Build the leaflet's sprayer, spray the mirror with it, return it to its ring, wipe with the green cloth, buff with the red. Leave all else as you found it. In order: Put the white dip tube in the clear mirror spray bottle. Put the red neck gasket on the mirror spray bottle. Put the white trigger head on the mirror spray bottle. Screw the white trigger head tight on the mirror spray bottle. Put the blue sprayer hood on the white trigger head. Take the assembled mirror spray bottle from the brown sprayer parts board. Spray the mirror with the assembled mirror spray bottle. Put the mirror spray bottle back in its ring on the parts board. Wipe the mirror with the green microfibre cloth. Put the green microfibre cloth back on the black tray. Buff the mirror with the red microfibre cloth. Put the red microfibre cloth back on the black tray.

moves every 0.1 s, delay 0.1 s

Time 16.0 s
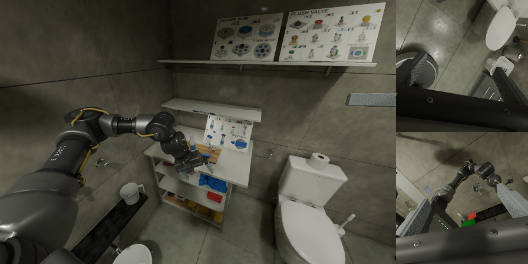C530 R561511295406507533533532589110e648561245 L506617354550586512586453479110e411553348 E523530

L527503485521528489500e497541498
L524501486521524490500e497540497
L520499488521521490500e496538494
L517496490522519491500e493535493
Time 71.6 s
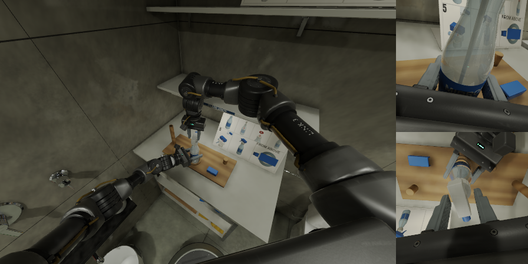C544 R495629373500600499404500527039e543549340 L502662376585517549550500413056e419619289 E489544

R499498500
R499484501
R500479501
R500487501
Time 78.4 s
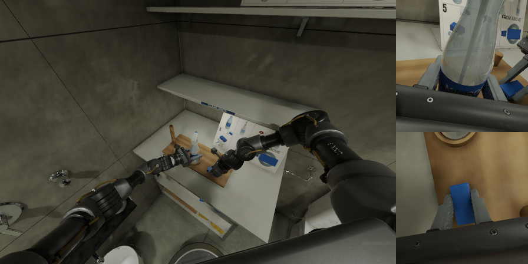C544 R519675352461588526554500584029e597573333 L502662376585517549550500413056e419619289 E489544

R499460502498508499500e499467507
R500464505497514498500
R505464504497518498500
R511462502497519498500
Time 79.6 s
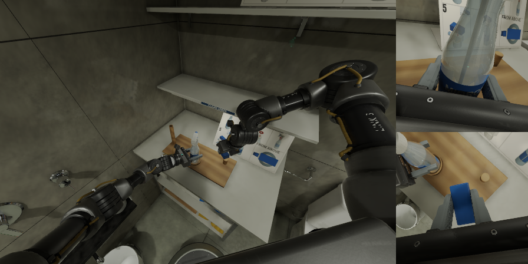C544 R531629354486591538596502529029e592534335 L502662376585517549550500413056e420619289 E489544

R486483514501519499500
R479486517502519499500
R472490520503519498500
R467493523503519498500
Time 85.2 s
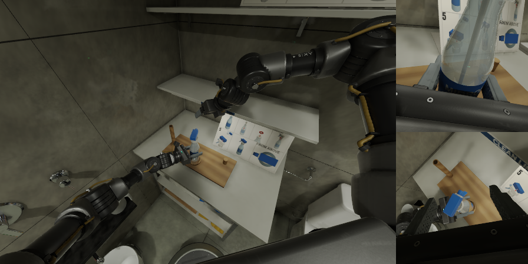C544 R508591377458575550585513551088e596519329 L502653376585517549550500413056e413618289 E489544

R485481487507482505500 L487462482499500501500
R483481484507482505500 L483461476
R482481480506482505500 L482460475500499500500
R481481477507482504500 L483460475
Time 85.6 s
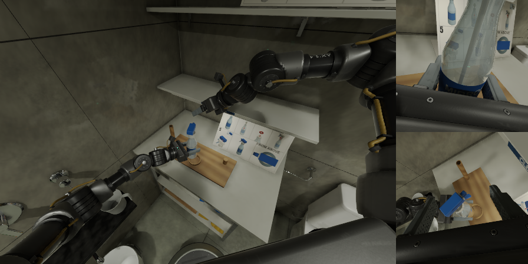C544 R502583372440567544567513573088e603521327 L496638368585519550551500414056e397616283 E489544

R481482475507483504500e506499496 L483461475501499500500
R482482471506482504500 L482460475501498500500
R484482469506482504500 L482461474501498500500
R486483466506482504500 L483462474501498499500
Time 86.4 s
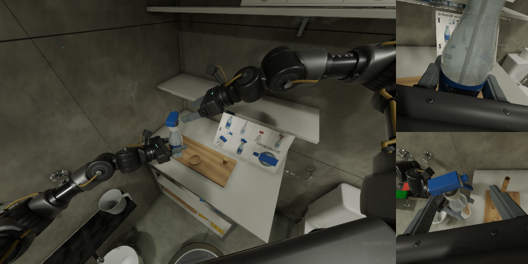C544 R490568345417554517520501598088e609521323 L481605346580518557558501418056e374607271 E489544

R499497492
hold
hold
hold
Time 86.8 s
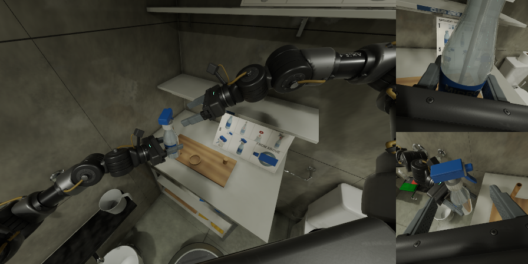C544 R490567342416553512514500599088e610521323 L480601344580517558559500419056e373606271 E489544

hold
R500499498 L501499498
R500499498 L501499498
hold
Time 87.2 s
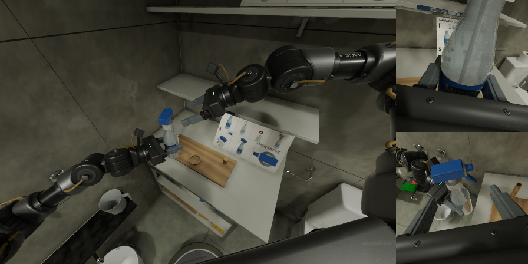C544 R490566341416553512514500599088e610521323 L480601344580517558559500419056e373606271 E489544

hold
B500500499
B496500495
B488500486
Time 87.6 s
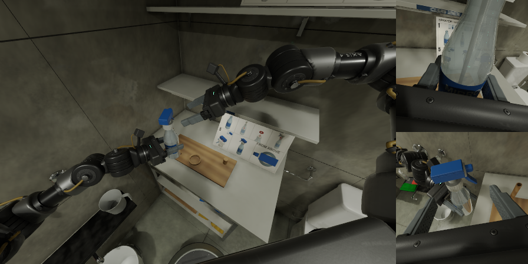C544 R490566341416553512514500599088e611521322 L480601343580517558559500419056e373606271 E489544

B478500479
R505498495 L504497496500500501500 B470500475
B462500469
B455501460
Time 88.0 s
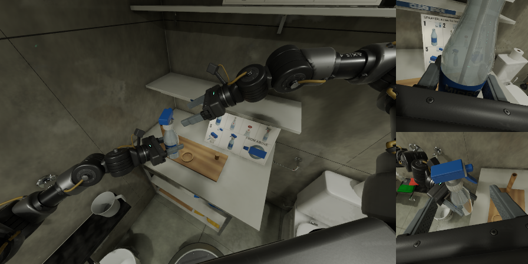C544 R490567341416553512514501599088e612521318 L480601343580518558558500419056e374606270 E489544

R499499498 L500499497 B449501451
B444501444
B439502437
L501499498 B436503430
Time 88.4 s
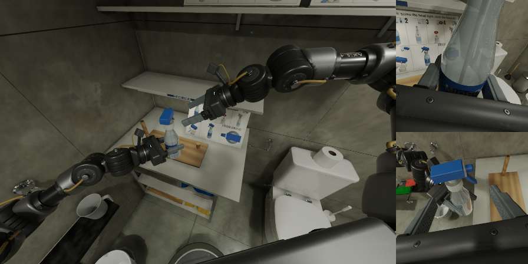C544 R490567341416553512514500599088e614521316 L481601343580518558559500419056e375606271 E489544

B433503426
R501499497 B432503425
L498499499 B432503424
B433504423
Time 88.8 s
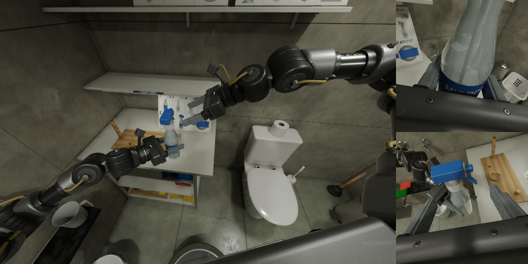C544 R490566341416553512514500599088e613521316 L480601343580518558559500419056e375606271 E489544

B435504425
B438503429
B442503434
R497499499 B449502440
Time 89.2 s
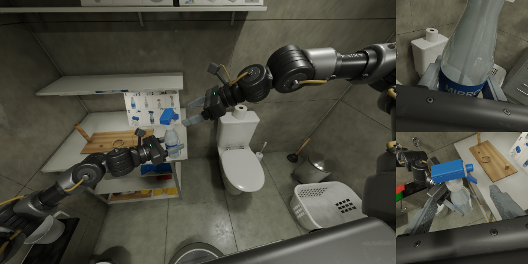C544 R490566341416553512514500599088e613521317 L480601344580518558559500419056e374606272 E489544

B454502446
R496501502500500500500 B460502454
R498501502 B469501463
L498501501 B477501474
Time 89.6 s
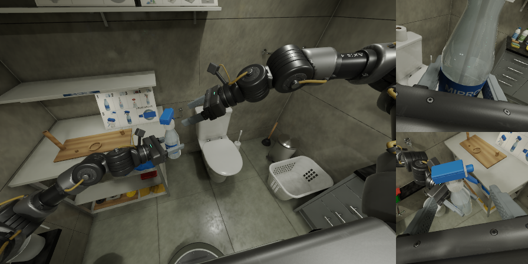C544 R490566341416553512514500599088e611521321 L481601344580517558559500419056e374606272 E489544

B486500484
R496501503 B494500493
L497501503 B496500501
B493500509
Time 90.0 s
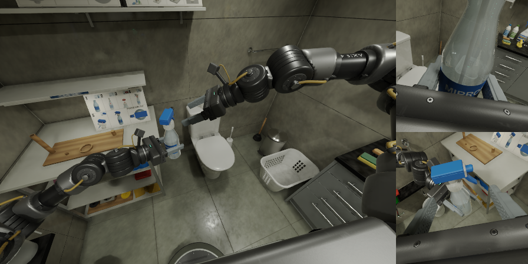C544 R490566341416552512514500599088e609521324 L480601344580517558559500419056e373606271 E489544

B486500518
B480500526
L500497494 B474499535
R499499496 B469499544
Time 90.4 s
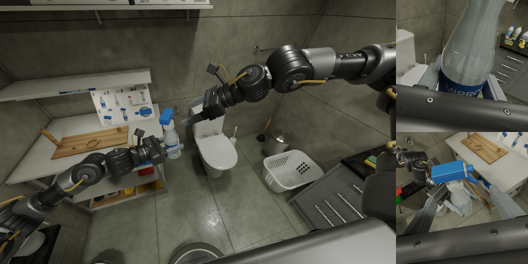C544 R490566341416553512514500599088e608521323 L480601343580518558558500419056e372606267 E489544

L497499499 B464498549
B460498555
B455497561
L501499497500499500500 B450497566
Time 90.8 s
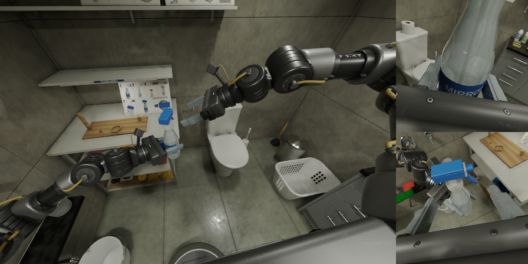C544 R490567341416553512514500599088e608521322 L480601343580518558559500419056e372606264 E489544

R501498496501499500500 B447497570
R500498497 B444496574
R500499499500500500500 B441495580
B440495579
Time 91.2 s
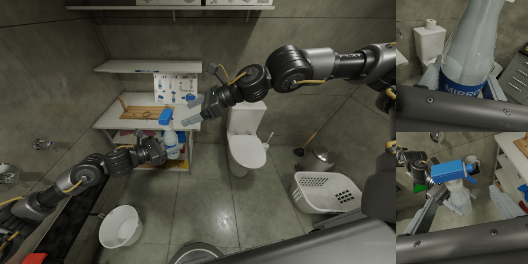C544 R489566341416553511513500599088e607521324 L480601343579517558559500419056e372606264 E489544

B438495581
B438495581
B437495582
B437495581
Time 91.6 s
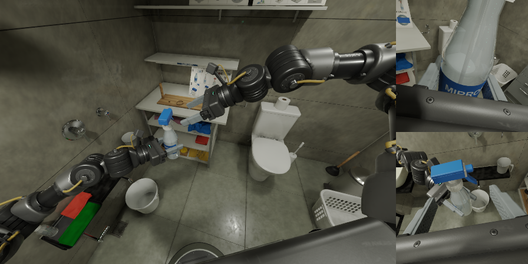C544 R489566341416553511513500599088e607521323 L480601343579517558559500419056e372606263 E489544

B438495581
B440495579
B441495576
B444496572
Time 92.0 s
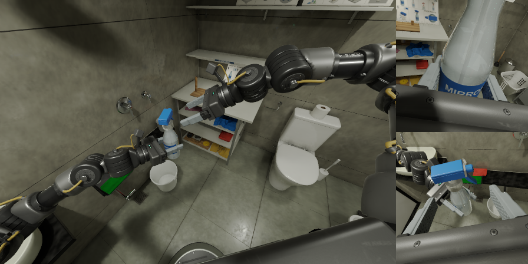C544 R489566341416553511513500599088e607521323 L480601343579517558559500419056e372606264 E489544

B447496568
B450496564
B454497559
B459497552
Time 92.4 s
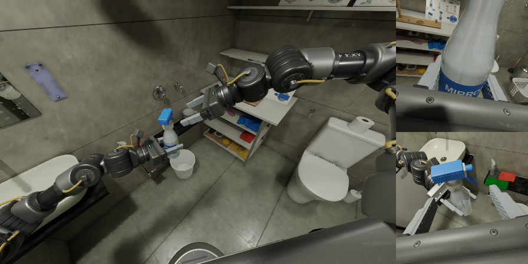C544 R489566341416553512513500599088e608521324 L480601343579517558559500419056e372606266 E489544

B464497546
R502501502 B468498541
L502500502 B475498532
B480498525
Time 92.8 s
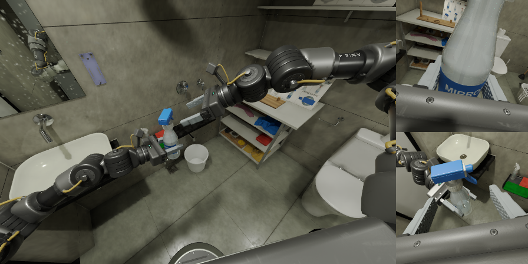C544 R489566341416553512514500599088e609521324 L480601343579517558559500419056e373606269 E489544

B485499518
R501501502 L501500502500501500500 B491499510
L501500501 B498499505
B505499509
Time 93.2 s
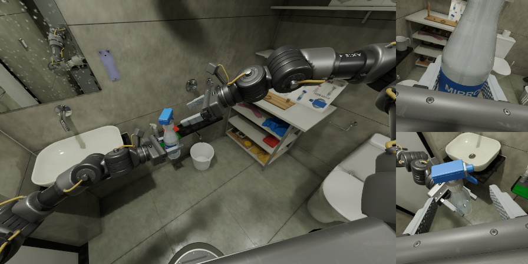C544 R490566341416553512514500599088e610521324 L480601344580517558559500419056e373606272 E489544

B514499520
B523500535
B532501550
R495501503 L495501502 B540502561
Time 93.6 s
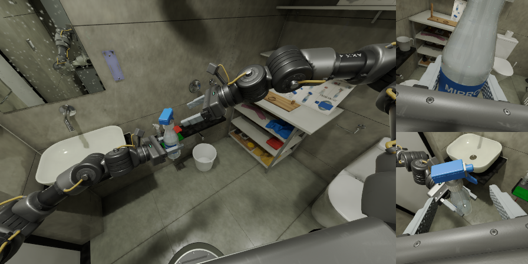C544 R489566341416552512514500599088e606521328 L480601344580518558559500419056e370606272 E489544

B547502568
B552503574
B556504580
R499500500 L499500500500499500500 B559505584
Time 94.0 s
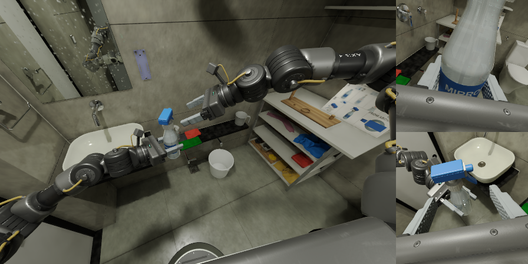C544 R489566341416553511513500599088e605521329 L480601343580518558559500419056e370606270 E489544

B560506585
B560506583
R497500499 B559506578
B554505571
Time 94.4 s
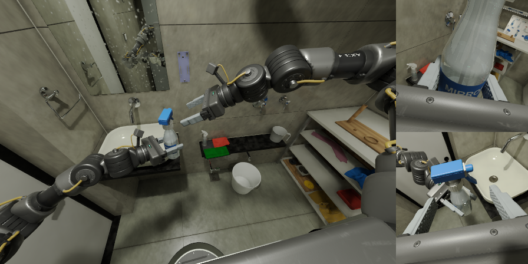C544 R489567341416553511513500599088e606521329 L480601343579518558559500420056e371606269 E489544

B550505565
B544504555
L501498497 B537503545
R501499498 B528503533
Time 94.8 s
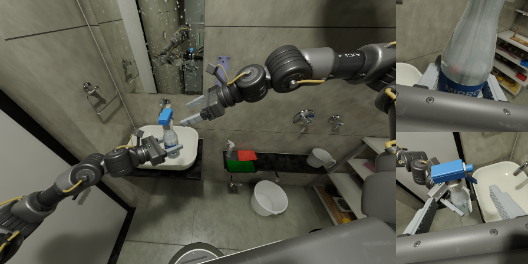C544 R489567341416553511513500599088e608521326 L480601343579517558559500419056e372606270 E489544

L502498497 B519502523
R503498496 L503498497 B510502509
R505498495
hold
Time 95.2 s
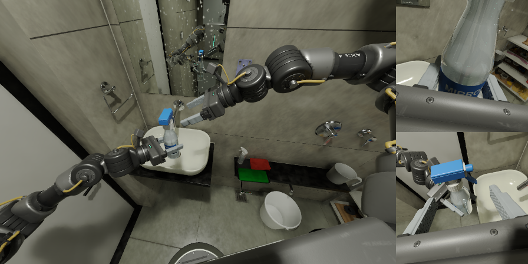C544 R490567341416553511513500599088e611521322 L480601343579517558559500419056e374606271 E489544

R502499498
L500500500500501500500
hold
hold
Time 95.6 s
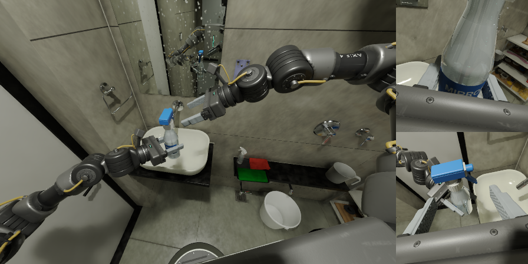C544 R490566341416553512513500599088e610521323 L480601344580518558559500419056e373606271 E489544

L500499499
hold
hold
hold
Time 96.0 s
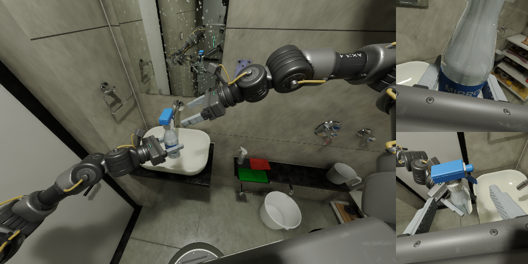C544 R490566341416553511513500599088e610521323 L480601343580518558559500419056e373606271 E489544

B500500500 E499497
E491479
E478450
E466424
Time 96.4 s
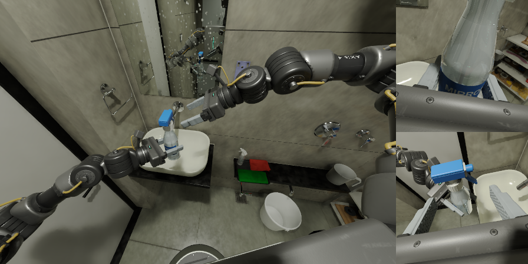C542 R488567341416553510512500599088e608522325 L478602342579517559560500420056e372607268 E488541

E461414
E467428
hold
hold
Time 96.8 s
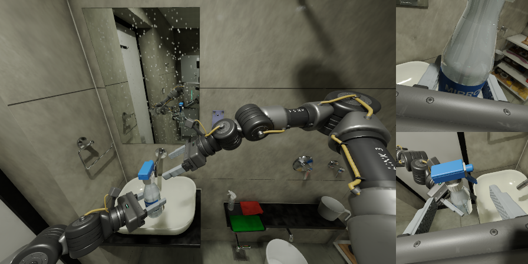C523 R471574335415553497496500600088e593529338 L461609336569518570572500430056e368614246 E479523

hold
hold
hold
hold
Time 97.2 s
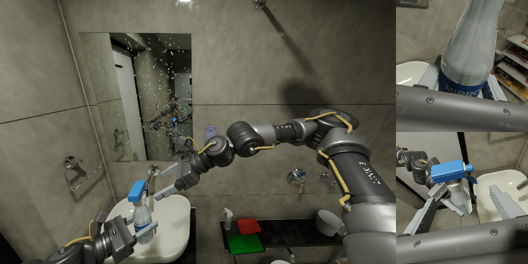C520 R469575334415553495495500600088e590530339 L459610335567518572573500431056e367615244 E478520

hold
R488502509499498500500 L493499507499497500500
R476505518497496499500 L485498514497495499500
R469507522496495499500 L481498518497494499500
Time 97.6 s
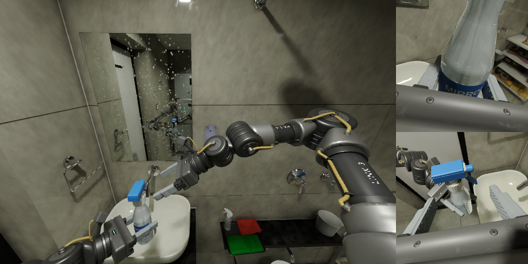C520 R465576337415553493493501600088e585531342 L457610337565518573575499434056e367614245 E478520

R468506521497494499500 L480498519497493499500
R468506520497494499500 L482497518497493500500
R470505518497494500500 L483497516497493500500
R471505517497494500500 L484496515497493499500
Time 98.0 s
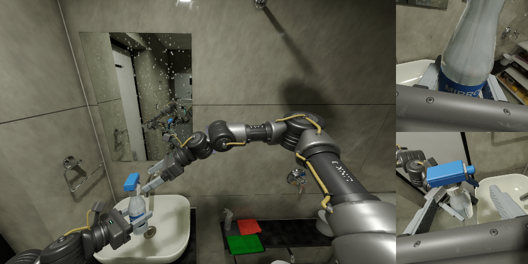C520 R453579346418554483484507598088e571534346 L450609344559521578581495441056e367612246 E478520

R470505517497494500500 L483497517497494499500
R469506516497494500500 L482498517497494500500
R469506516497494499500 L482498517497493500500
R469506515497494499500 L483496517497493499500
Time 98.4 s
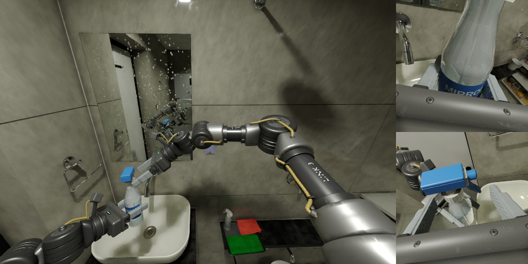C520 R439581353420553472474511596088e554538348 L442608351551524582586492449056e366609249 E478520

R470505513497494500500 L483497517497494499500
R471506512497494500500 L483497516497493500500
R474505511498495499460 L485497515497493500500
R484503505499497500460 L490498510498496500500
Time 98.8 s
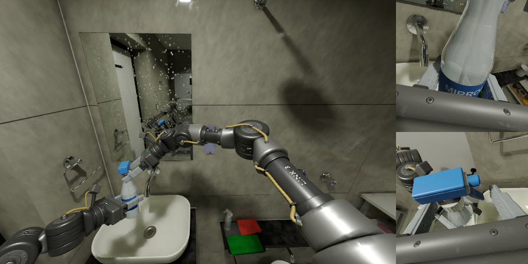C520 R427584359424552462465516592088e534542346 L435607359543528586590489458056e366606253 E478520

R495499499500499500460
R502498496500500500464 L501499499
R504498495
R503498499
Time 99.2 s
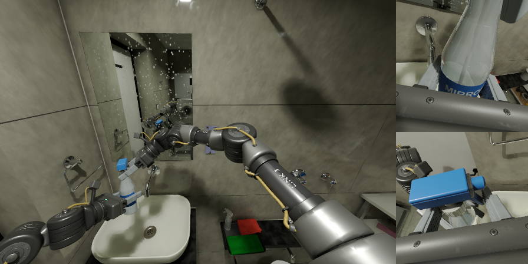C520 R424584358425552460463517591055e533543345 L433607361541529586591487461056e366605253 E478520

R503499500500502500522 L503499499501501500500
R513500503500506500500 L514500499501506500500
R526500506500511500500 L528500498500511500500
R536500506500513500500e549495507 L537498498500513500500
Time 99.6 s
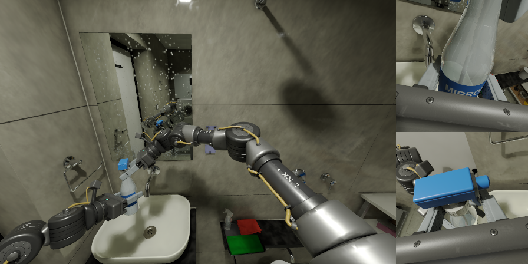C520 R429584359422552465469517594070e544542347 L438607360546529584589488455056e369605255 E478520

R539500506500513500500e549495504 L539497499500513500500
R538500505500514500500e549495501 L538499498500514500500
R535501502499514500500 L534501497500514500500
R534500501499513500500 L532499497500514500500
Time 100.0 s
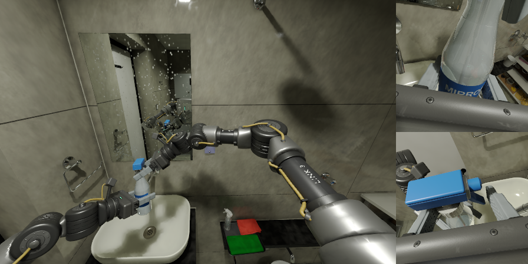C520 R443584362417552482489517598077e563540348 L452607360562529573578488439056e372604263 E478520

R532500501500512500469 L531499497500513500500
R522499499500508500500 L521499498500508500500
R509499497
R500499496500500499500
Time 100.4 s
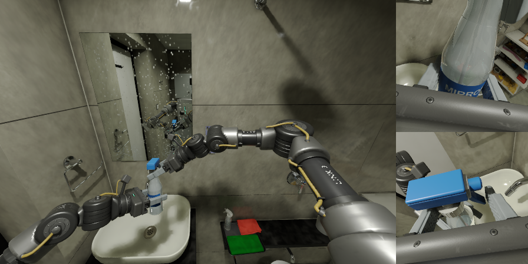C520 R454584361415552493503517598063e574540347 L463606359572529563568488428056e376603268 E478520

R496499498
R497499497
R499497499501500500523 L500497500502500501500
R501484503505500500500 L502485506505500501500
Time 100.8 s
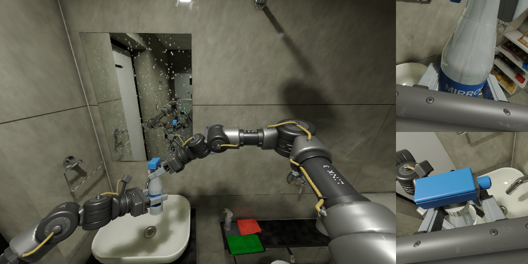C520 R455584360415553494503517599054e575539347 L463606359572529563568487428056e377603267 E478520

R501471506508499500500 L502471512509500500500
R500465507510499500500 L501462514511500500500
R499464507511500500500 L499461514512500500500
R499463506512500499500e499472490 L499462513512500499500
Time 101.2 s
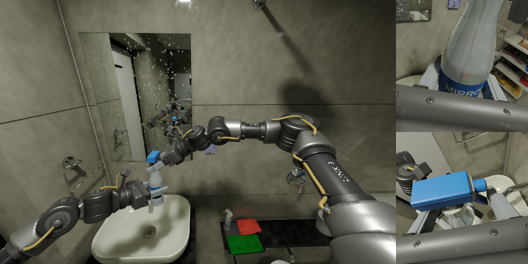C520 R454572363415553500503504600077e574531344 L463595363572521566568497427056e377599271 E478520

R500462505512500499500e499471489 L500461513512500499500
R501463504512500500500 L501461513512500500500
R501465503511500500469 L501464512511499500500
R500478501 L501477507507499499500
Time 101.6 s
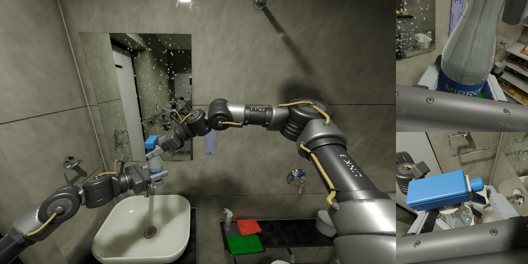C520 R455557366415552509503486599077e574520340 L464579369572508568568510427056e379595275 E478520

R499493498 L500492502
R499500496
R500500497501501500500
hold
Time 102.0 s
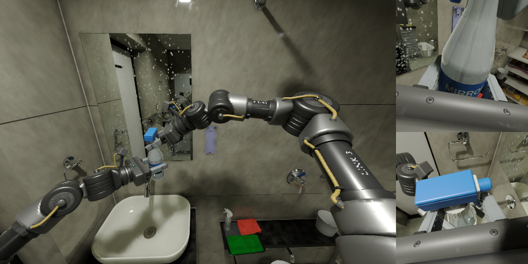C520 R454553364416552511503483599054e574519339 L464575371572505569568511428056e380595275 E478520

R501498499501500500523 L501497500501500501500
R500484502504500500500 L501483504504500501500
R500470505507500500500 L500467509508500500500
R500463506509500499500 L500457511510500499500
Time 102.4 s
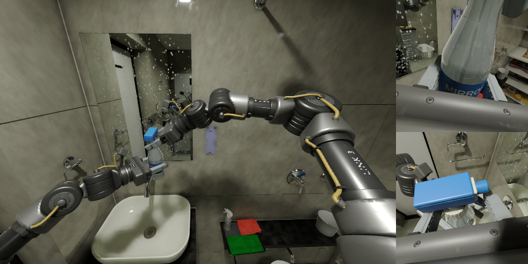C520 R454548365415551514503478598078e574516337 L464571371572502569568515428056e380592277 E478520

R500461506510500499500 L500457511511500499500
R500460505511500500500e496477485 L501458511511500500500
R500461504511500500500 L500458511510500500500
R500461503511500500500 L500458510510500500500
